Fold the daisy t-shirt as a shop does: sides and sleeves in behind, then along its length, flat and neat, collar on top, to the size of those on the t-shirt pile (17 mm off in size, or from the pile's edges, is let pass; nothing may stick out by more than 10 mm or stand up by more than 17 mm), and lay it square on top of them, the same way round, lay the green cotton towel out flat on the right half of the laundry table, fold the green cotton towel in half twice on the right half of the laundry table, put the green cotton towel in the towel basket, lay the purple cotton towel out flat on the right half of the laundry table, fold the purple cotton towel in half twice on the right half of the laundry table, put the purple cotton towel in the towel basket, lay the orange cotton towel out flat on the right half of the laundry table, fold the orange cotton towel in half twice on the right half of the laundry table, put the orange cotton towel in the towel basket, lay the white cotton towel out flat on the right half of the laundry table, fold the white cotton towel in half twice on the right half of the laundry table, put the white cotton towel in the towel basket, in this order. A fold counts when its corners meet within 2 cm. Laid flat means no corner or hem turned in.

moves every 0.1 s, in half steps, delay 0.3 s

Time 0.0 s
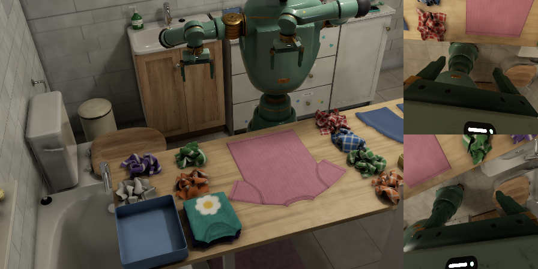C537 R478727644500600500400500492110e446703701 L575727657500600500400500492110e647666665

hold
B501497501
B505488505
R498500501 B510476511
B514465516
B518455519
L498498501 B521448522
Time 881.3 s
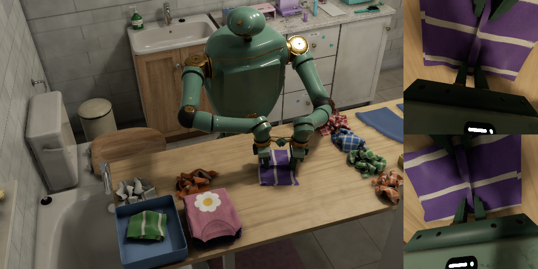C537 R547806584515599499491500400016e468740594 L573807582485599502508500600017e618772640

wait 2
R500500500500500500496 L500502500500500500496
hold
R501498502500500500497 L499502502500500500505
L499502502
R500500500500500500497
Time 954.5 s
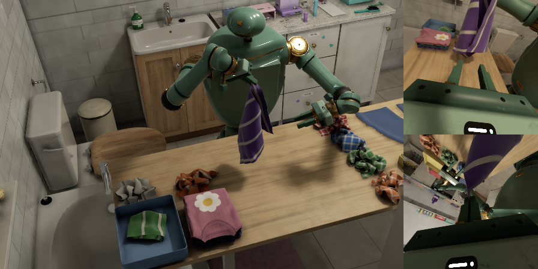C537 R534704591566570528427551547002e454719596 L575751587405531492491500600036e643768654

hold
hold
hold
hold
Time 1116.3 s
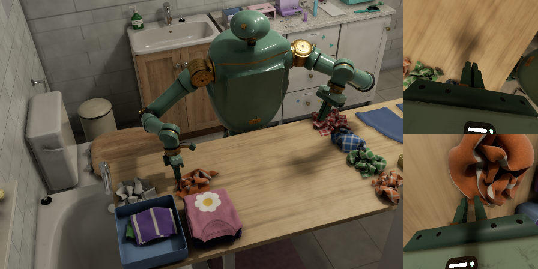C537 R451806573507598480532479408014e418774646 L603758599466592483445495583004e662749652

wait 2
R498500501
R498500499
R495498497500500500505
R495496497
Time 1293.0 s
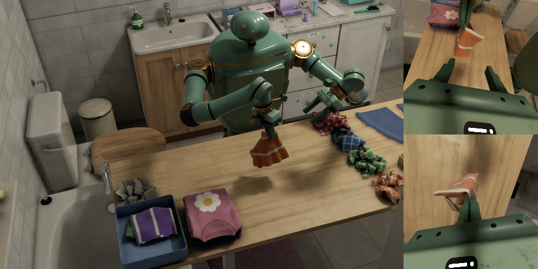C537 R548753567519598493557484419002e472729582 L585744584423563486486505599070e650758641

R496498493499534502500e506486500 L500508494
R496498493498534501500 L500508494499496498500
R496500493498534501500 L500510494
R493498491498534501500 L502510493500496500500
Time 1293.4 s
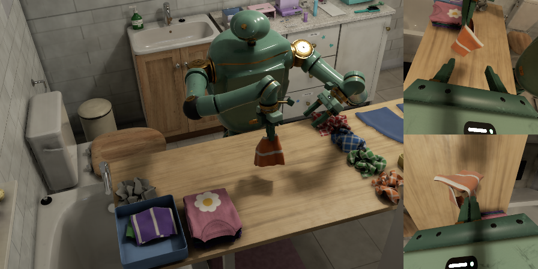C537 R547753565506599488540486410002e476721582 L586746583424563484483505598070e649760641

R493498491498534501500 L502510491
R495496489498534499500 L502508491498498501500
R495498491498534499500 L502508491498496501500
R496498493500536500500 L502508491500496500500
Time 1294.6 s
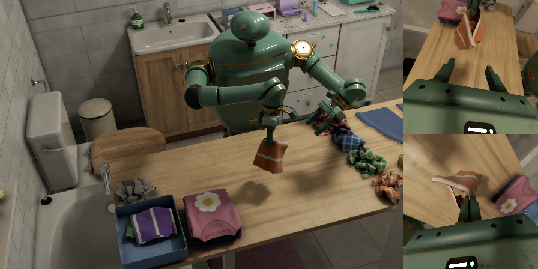C537 R544753559493599485466483408002e478710584 L588752577425563478476505597070e647764642

R499498496498536501500 L500506492
R499498496500534500500 L498506494
R496500495500534500500 L498508494
R498500494500534500500 L498508492
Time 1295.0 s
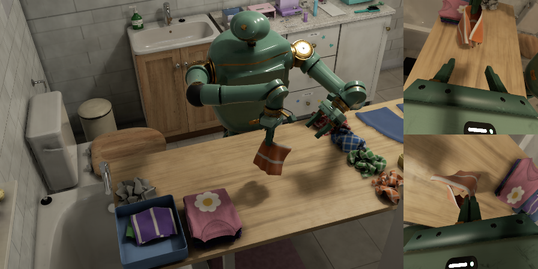C537 R544753558489599487443483419002e480707584 L588754575425563478475505597070e647765641

R499498496500534500500 L498506492
R499496496498534501500 L496504495
R499498498500534500500 L495504497
R499498498499536498500 L495506495
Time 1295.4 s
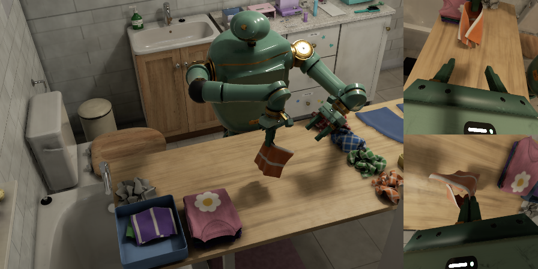C537 R544753557486599490425483437002e483704585 L588756573425563478475505597070e645765640

R501498498499534498500 L496506495
R501500496500526500500 L497504497
R501500498500518500500 L499502498
R500498500
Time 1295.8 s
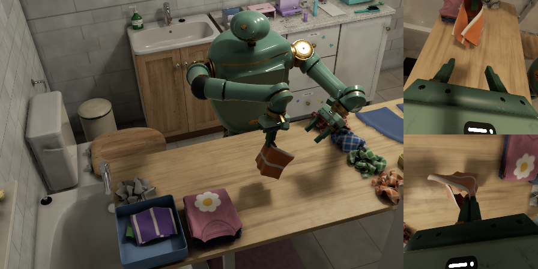C537 R543753556484599494411483458002e485701587 L587757572425563478475505597070e644766640

L498498501
hold
hold
hold
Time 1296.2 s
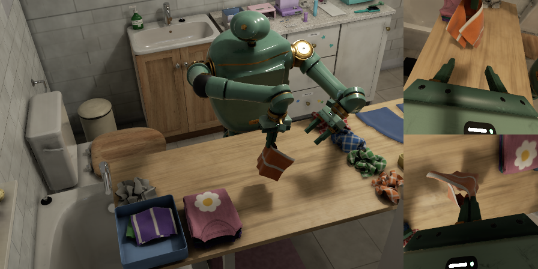C537 R544753555484599496406483472002e487700587 L587758571425563478475505597070e644766639

hold
hold
hold
hold
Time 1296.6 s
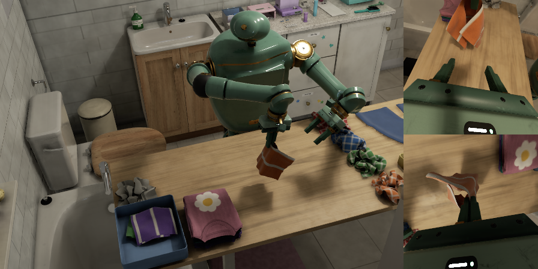C537 R544753555484599496406483471002e487700587 L586758571425563478475505597070e644766639

hold
R498498501500502500500
hold
hold
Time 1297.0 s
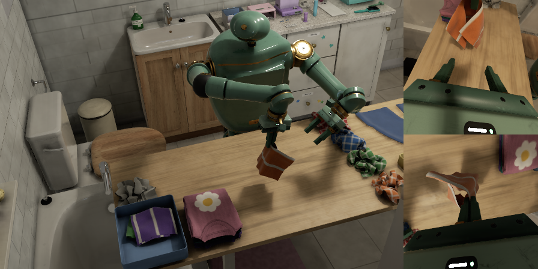C537 R544753555484599496406483471002e487700587 L586758571425563478475505597070e644766639

hold
R501500502
hold
hold
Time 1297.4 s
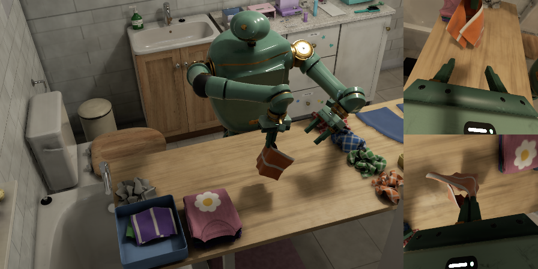C537 R544753555484599496405483472002e487700587 L586758571425563478475505597070e644766639

hold
hold
hold
hold
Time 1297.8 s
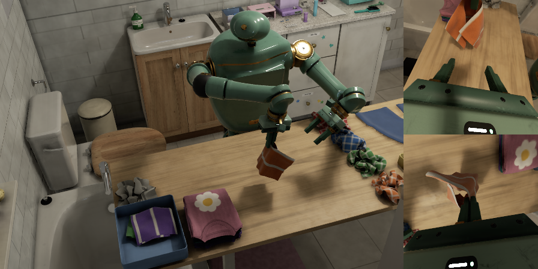C537 R544753555484599496405483472002e487700587 L586758571425563478475505597070e644766639

hold
hold
hold
hold
hold
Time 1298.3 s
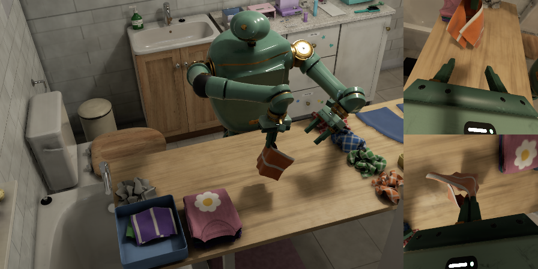C537 R544753555484599496405483472002e487700587 L586758571425563478475505597070e644766639

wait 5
R499498502501498498500
R499498502502496493500
R499498502504496486500
R499498502506496484500
R499498502507494481500
R501500504507494481500
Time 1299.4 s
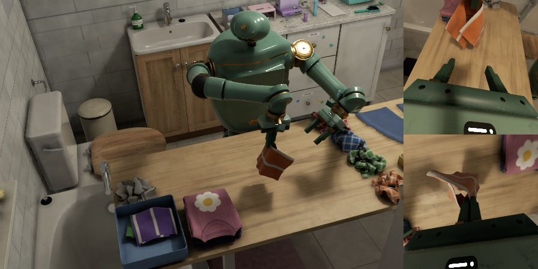C537 R544753555487599497405487470002e485701587 L586758571425563478475505597070e644766639

R501500504508494483500
R501500504508494483500
R499500502507494481500
R497498503505494482500
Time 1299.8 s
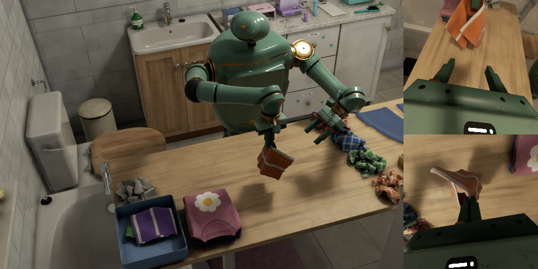C537 R544753556500600502406501466002e479704586 L586758571425563478475505597070e644766639

R497498503505494482500
R499498502508494483500
R501498502506496486500
R501498502504498491500
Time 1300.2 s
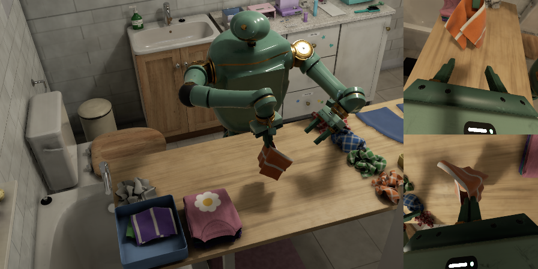C537 R543753556513599506409515462002e473708585 L586758571425563478475505597070e644766639

R501500504501498496500
hold
hold
hold
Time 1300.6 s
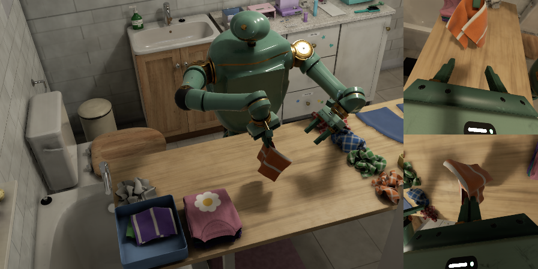C537 R543753556522597511411524460002e469711584 L586758571425563478475505597070e644766639

hold
hold
hold
hold
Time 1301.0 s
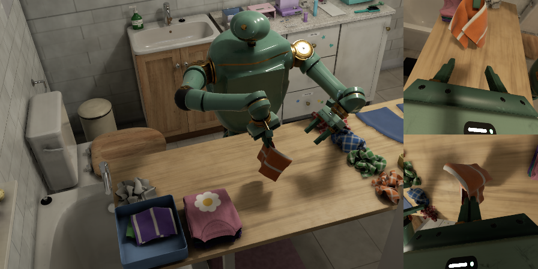C537 R543753556522597511412524460002e469711584 L586758571425563478475505597070e644766639

hold
hold
hold
hold
R500498500496500499500
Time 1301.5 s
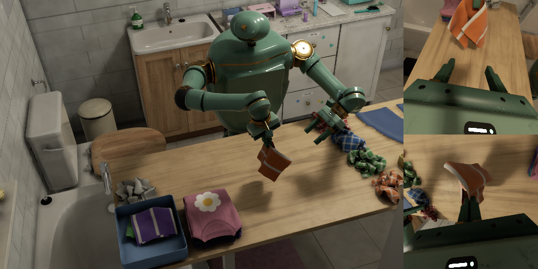C537 R543753556522597511412524460002e469711584 L586758571425563478475505597070e644766639

R500498500489500497500
R498498501480502495500
R499498502476502494500
R501498502476502494500
R501498502476502494500
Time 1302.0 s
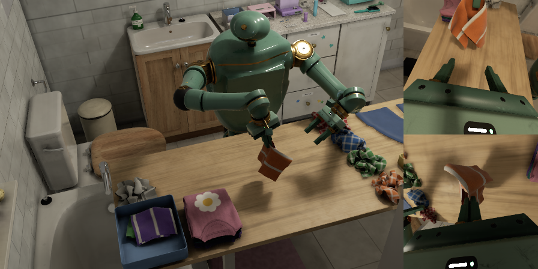C537 R544753556523597505412523459002e467711584 L586758571425563478475505597070e644766639

R500498500474502495500
R500496500474502495500
R500496500474502495500
R501498502476502494500e484512502
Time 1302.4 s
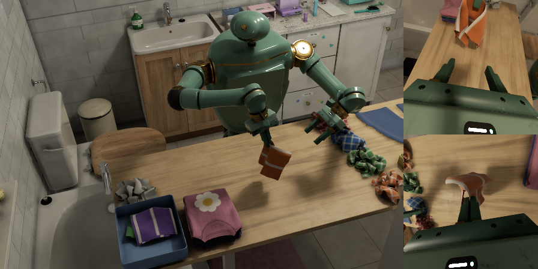C537 R544753556526595486412518456002e462712586 L586758571425563478475505597070e644766639

R499498502476502494500
R497496503474502495500
R497498503474502497500
R499498502476502496500
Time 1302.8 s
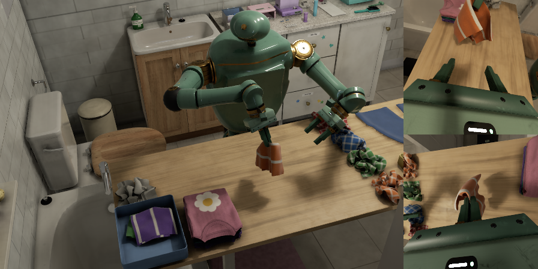C537 R544752556529590468412513455002e458713586 L586758571425563478475505597070e644766639

R501498502480502495500
R500498500486502496500
R500498500493500498500
R501500502498500501500
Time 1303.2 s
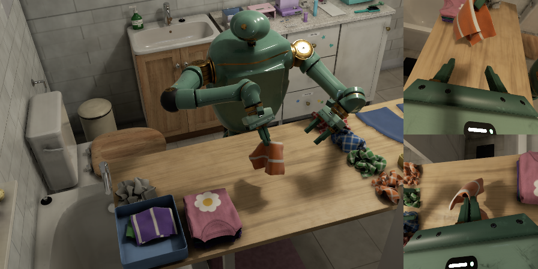C537 R543752556531582452411507455002e455714587 L586758571425563478475505597070e643766640

hold
hold
hold
hold
